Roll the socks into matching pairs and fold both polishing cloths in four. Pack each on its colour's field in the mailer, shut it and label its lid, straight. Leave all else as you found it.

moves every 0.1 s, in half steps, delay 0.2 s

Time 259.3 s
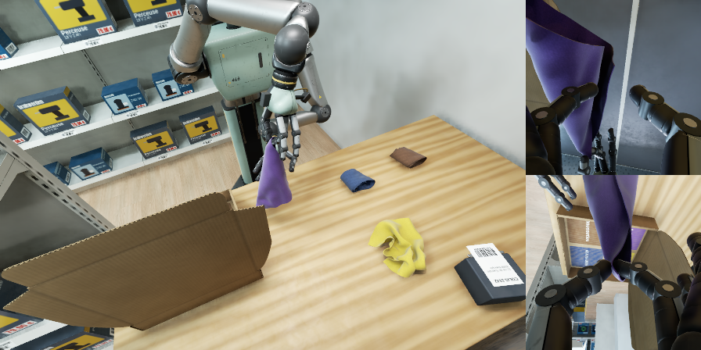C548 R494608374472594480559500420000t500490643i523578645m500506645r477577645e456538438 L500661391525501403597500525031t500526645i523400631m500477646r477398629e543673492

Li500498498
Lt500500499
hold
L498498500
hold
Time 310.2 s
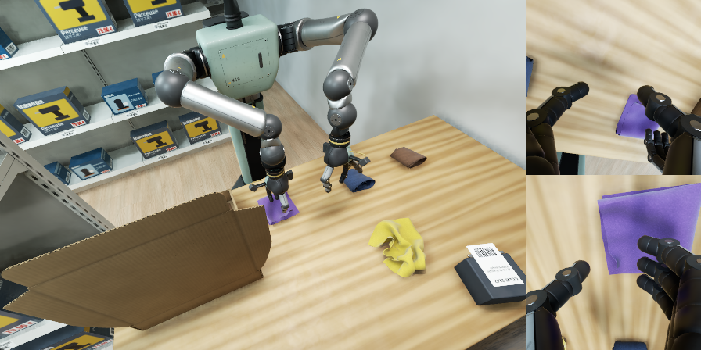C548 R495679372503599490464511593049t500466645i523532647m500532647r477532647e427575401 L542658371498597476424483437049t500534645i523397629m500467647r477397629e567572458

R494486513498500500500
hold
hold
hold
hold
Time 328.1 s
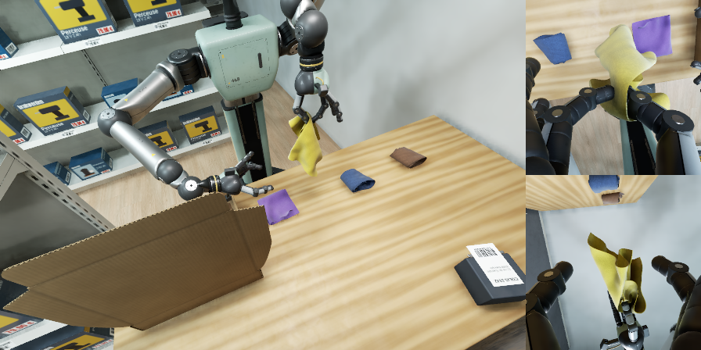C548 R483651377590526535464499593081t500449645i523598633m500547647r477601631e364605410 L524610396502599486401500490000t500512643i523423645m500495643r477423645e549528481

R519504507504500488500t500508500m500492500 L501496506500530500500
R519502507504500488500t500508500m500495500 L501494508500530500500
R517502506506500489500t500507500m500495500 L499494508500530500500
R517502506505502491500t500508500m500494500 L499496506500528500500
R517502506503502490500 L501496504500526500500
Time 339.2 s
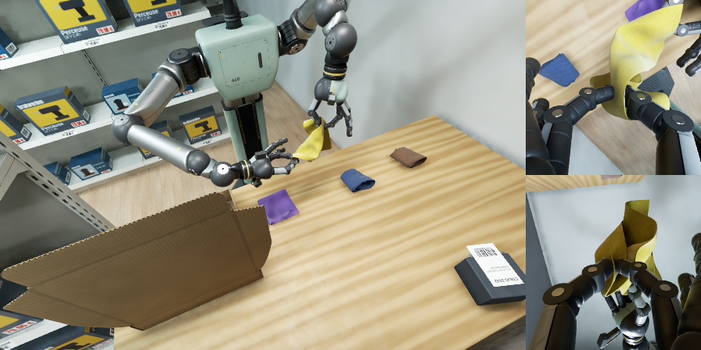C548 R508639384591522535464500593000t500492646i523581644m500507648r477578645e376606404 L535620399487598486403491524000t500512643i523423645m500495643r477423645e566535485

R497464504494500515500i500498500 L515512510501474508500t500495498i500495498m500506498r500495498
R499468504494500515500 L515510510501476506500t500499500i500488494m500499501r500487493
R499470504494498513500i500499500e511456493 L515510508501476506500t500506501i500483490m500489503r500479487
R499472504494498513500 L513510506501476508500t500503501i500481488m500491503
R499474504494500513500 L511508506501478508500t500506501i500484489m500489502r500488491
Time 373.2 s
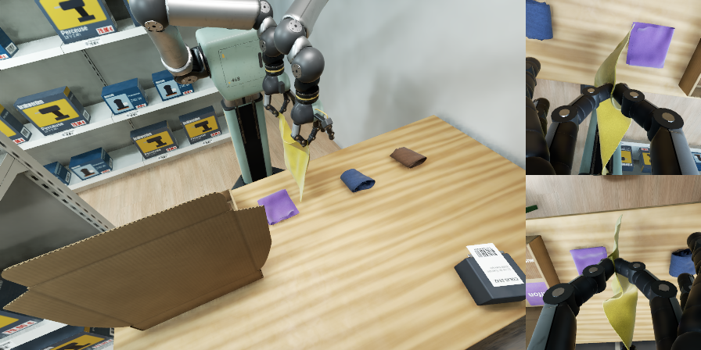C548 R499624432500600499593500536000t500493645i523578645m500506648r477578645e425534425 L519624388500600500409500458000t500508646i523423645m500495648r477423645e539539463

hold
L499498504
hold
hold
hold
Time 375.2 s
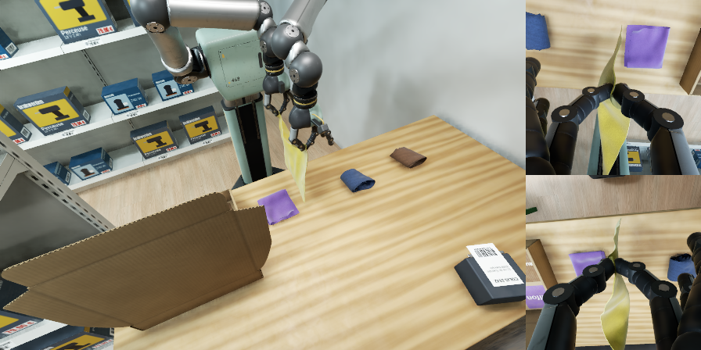C548 R499625434500600500593500536000t500493645i523578645m500506648r477578645e426535424 L518625384500600500407500464000t500508646i523423645m500495648r477423645e536540461

R497498504 L503498492
hold
hold
hold
hold
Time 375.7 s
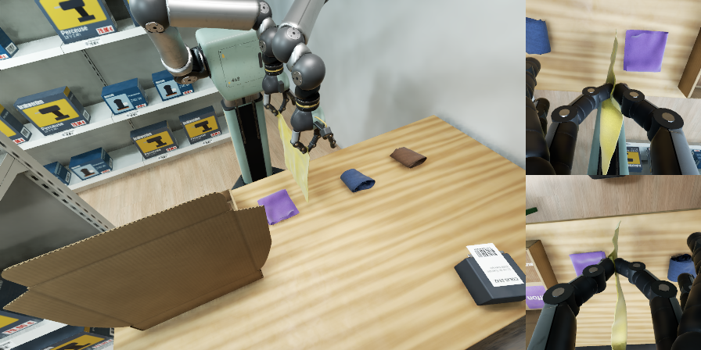C548 R499625434500600500593500536000t500493645i523578645m500506648r477578645e426535424 L519625381500600500407500464000t500508646i523423645m500495648r477423645e533542459

hold
L502498502
hold
L501498504
hold
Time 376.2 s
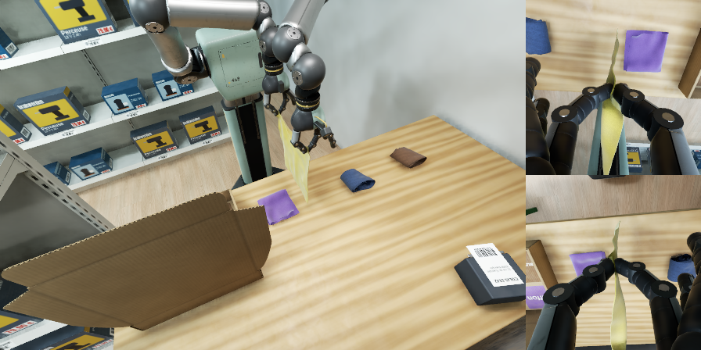C548 R499625434500600500593500536000t500493645i523578645m500506648r477578645e426535424 L519625381500600500407500464000t500508646i523423645m500495648r477423645e533542459

hold
hold
B500505500
B500518500
R503500504 B500533500
B500546500
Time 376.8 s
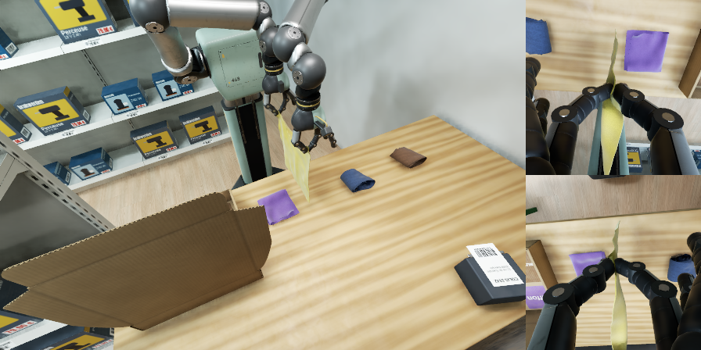C548 R499625434500600500593500536000t500493645i523578645m500506648r477578645e426535424 L520625381500600500407500464000t500508646i523423645m500495648r477423645e534541460

B500554501
B500557501
B500553500
B500545500
B500533500
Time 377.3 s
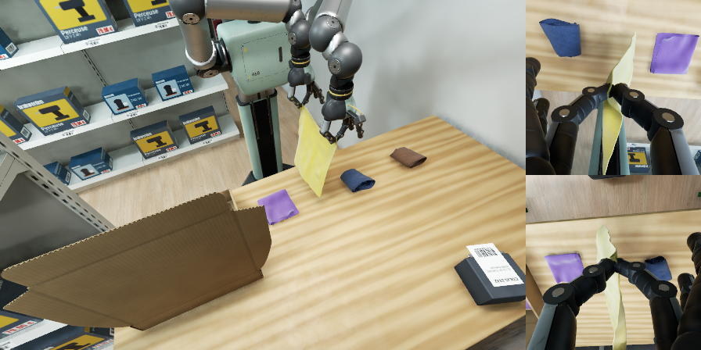C548 R527626445499600500593501537000t500493645i523578645m500506648r477578645e455535435 L548625392500600500407500463000t500508646i523423645m500495648r477423645e563541471

B500518500
hold
L490498499
hold
hold
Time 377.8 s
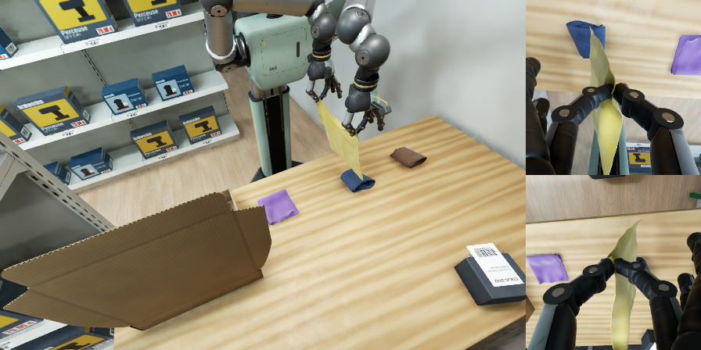C548 R537625449499600500593501536000t500493645i523578645m500506648r477578645e463535438 L558625396500600500407500464000t500508646i523423645m500495648r477423645e571542474

hold
hold
hold
R498498502
hold
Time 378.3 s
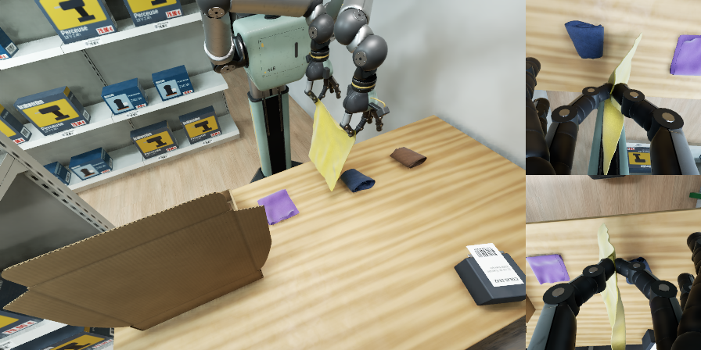C548 R537625449499600500593500536000t500493645i523578645m500506648r477578645e463535438 L558625396500600500407500463000t500508646i523423645m500495648r477423645e571541474

hold
hold
hold
hold
hold
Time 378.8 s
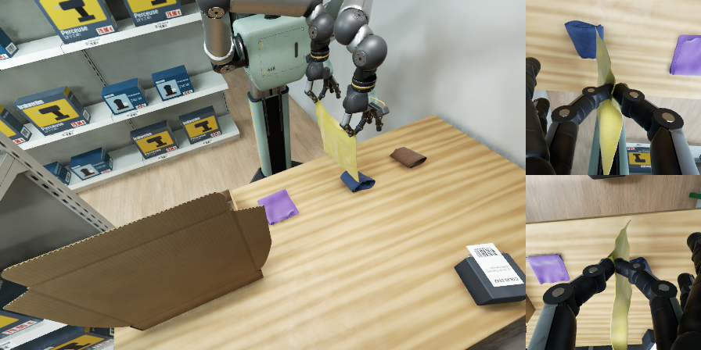C548 R536625449500600500593500536000t500493645i523578645m500506648r477578645e463535438 L557625396500600500407500464000t500508646i523423645m500495648r477423645e571541474

hold
hold
hold
hold
hold
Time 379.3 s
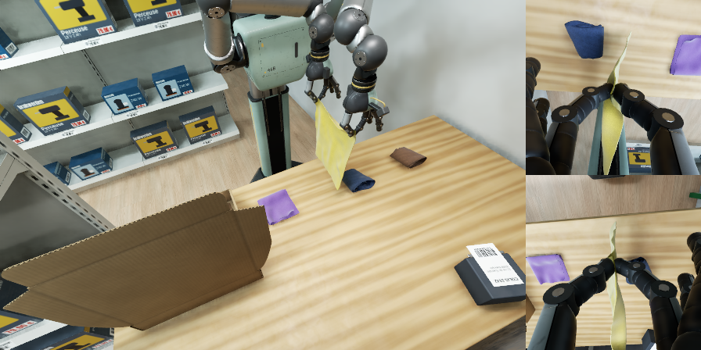C548 R536625449500600500593500536000t500493645i523578645m500506648r477578645e463535438 L557625396500600500407500464000t500508646i523423645m500495648r477423645e571541474

hold
hold
hold
hold
hold
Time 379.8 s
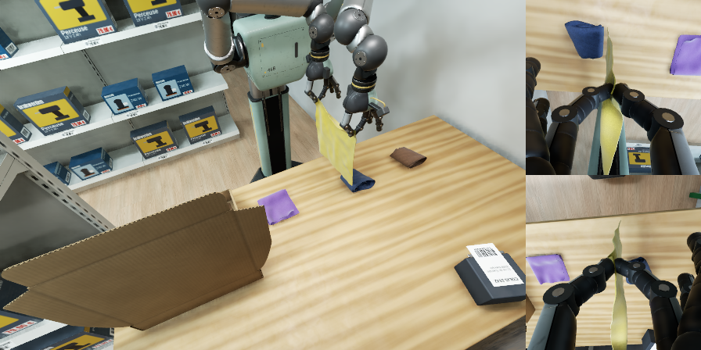C548 R536625449500600500593500536000t500493645i523578645m500506648r477578645e463535438 L557625396500600500407500464000t500508646i523423645m500495648r477423645e571541474

hold
hold
hold
hold
hold
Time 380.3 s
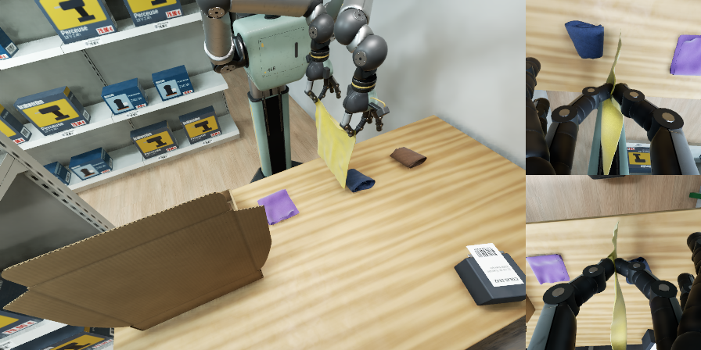C548 R536625449500600500593500536000t500493645i523578645m500506648r477578645e463535438 L557625396500600500407500464000t500508646i523423645m500495648r477423645e571541474

hold
hold
hold
hold
hold
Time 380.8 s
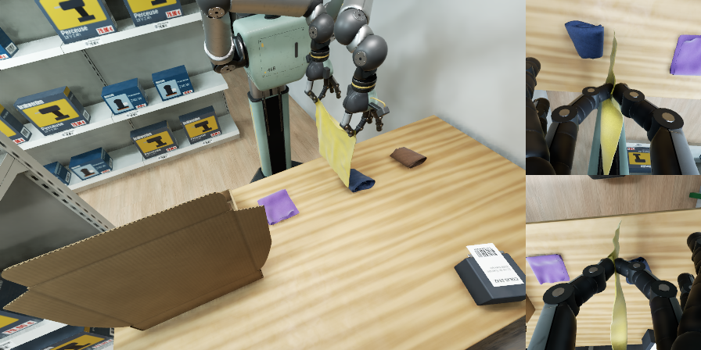C548 R536625449500600500593500536000t500493645i523578645m500506648r477578645e463535438 L557625396500600500407500464000t500508646i523423645m500495648r477423645e571541474

hold
hold
hold
hold
hold
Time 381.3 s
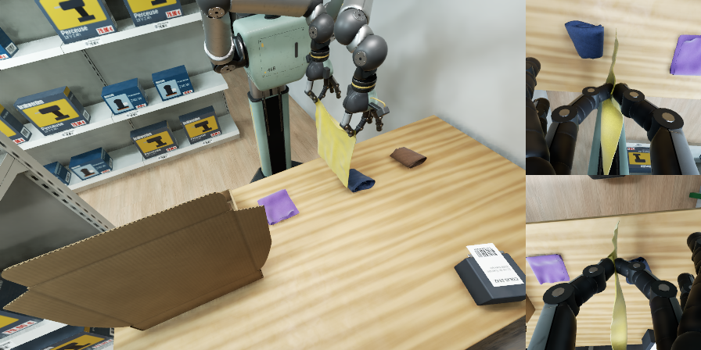C548 R536625449500600500593500536000t500493645i523578645m500506648r477578645e463535438 L557625396500600500407500464000t500508646i523423645m500495648r477423645e571541474

hold
hold
hold
hold
hold
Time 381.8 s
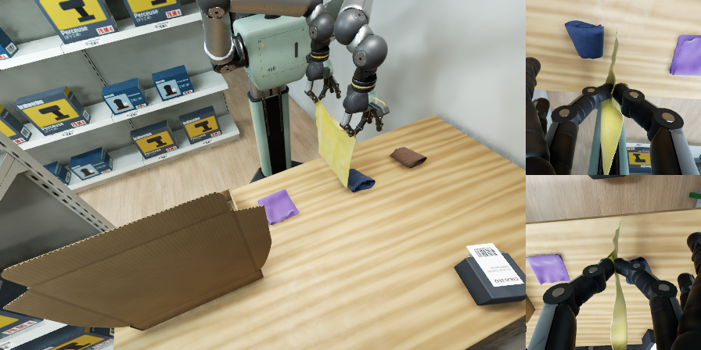C548 R536625449500600500593500536000t500493645i523578645m500506648r477578645e463535438 L557625396500600500407500464000t500508646i523423645m500495648r477423645e571541474

hold
hold
hold
hold
hold
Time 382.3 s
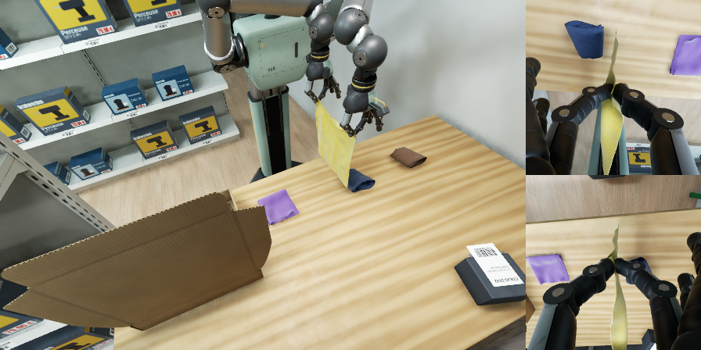C548 R536625449500600500593500536000t500493645i523578645m500506648r477578645e463535438 L557625396500600500407500464000t500508646i523423645m500495648r477423645e571541474

hold
hold
R496510501 L496510501
R490522499 L490520501
R486528496 L486528498
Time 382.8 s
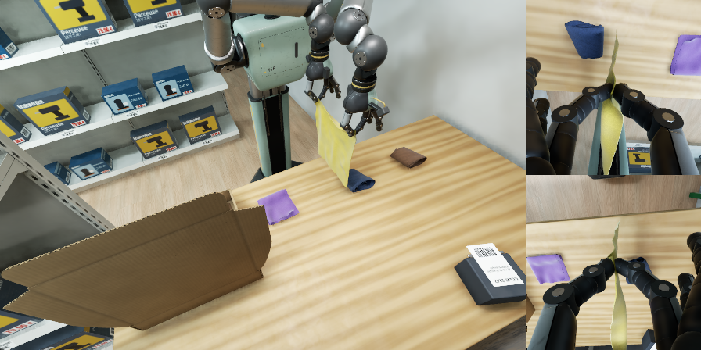C548 R536626449500600500593500536000t500493645i523578645m500506648r477578645e463535438 L557626396500600500407500464000t500508646i523423645m500495648r477423645e571542474

R485528494 L482528498
R483528494 L480528497
R480528495 L480528497
R476528495 L478528495
R473528492 L475528493
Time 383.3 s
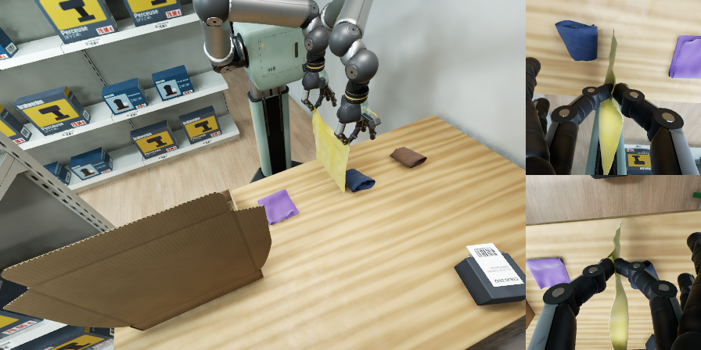C548 R532634447500600500593500536000t500493645i523578645m500506648r477578645e461539434 L552634394500600500407500464000t500508646i523423645m500495648r477423645e571546471

R471528490 L471526490
R469528490 L467526490
R465526489e479510489 L467526490500500502500
R465528489497500504500 L465528489497502504500
R465526487497500506500 L465526489497500506500
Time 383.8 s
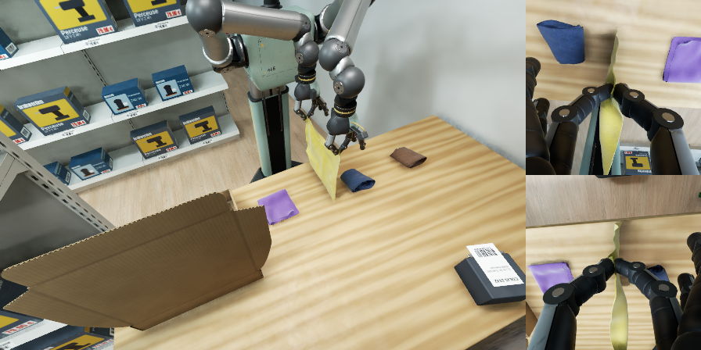C548 R524642444500600500593500536000t500493645i523578645m500506648r477578645e456543430 L544642391500600500407500464000t500508646i523423645m500495648r477423645e566552466

R465526487497500508500 L465526489497500508500
R463526487497500508500 L465526487497500508500
R463524487497500508500 L465524487497500508500
R465524487497500508500 L463526489495500507500
R465526489497500508500 L463528489495500507500
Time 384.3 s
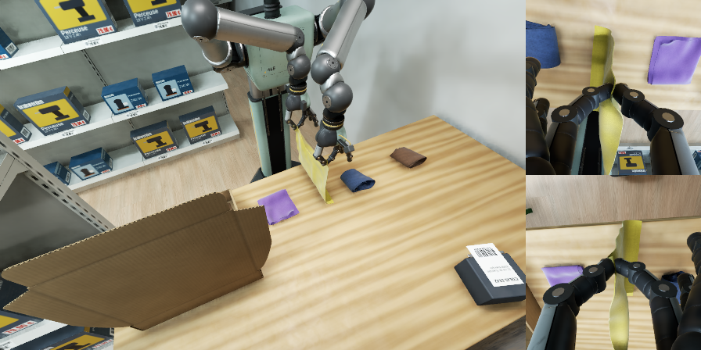C548 R514650440493600498593507536000t500493645i523578645m500506648r477578645e453545427 L534649387494600498407493464000t500508646i523423645m500495648r477423645e563558462

R465526487495500507500 L465528489497500508500
R465528487495500507500e497508496 L465526489497500508500
R465528489497500508500e497508496 L467528492497500508500
R465526491497500508500e497512492 L467528492495500507500
R469526492497500508500e500514488 L469526490495500507500
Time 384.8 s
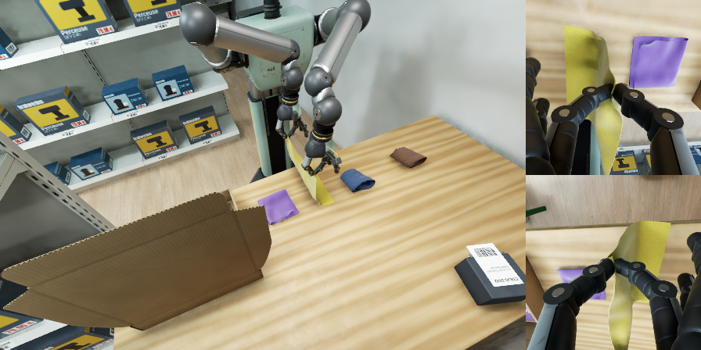C548 R504658436487599495592514536000t500493645i523578645m500506648r477578645e451548426 L524658384487599495408486464000t500508646i523423645m500495648r477423645e561566459

R473528492497500506500e503516490 L471528490497500508500
R473528492497500506500 L473528490497500508500
R471526490497500508500 L475526493497500506500
R473524490497500508500 L475524493497500506500
R474524495497500506500 L474524495497500506500
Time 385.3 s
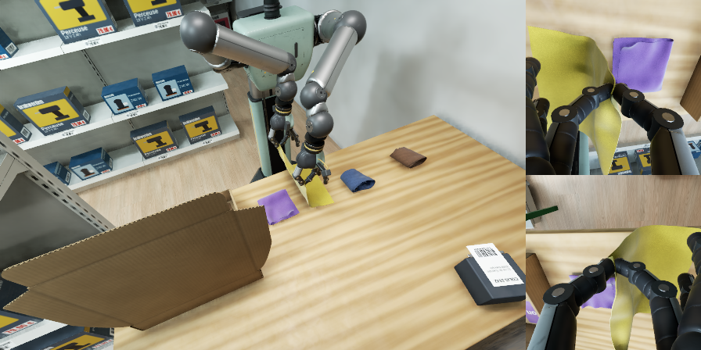C548 R496665433481598493591520536000t500494645i523578645m500506648r477578645e451551424 L517665380481598493409480465000t500507646i523423645m500495648r477423645e559572457

R476524495497500506500 L476522495495500505500
R478522495497500506500 L476520495495500505500
R482520496497500506500 L480518495497500506500
R484518496497500504500 L484516496497500506500
R492510497 L490508499
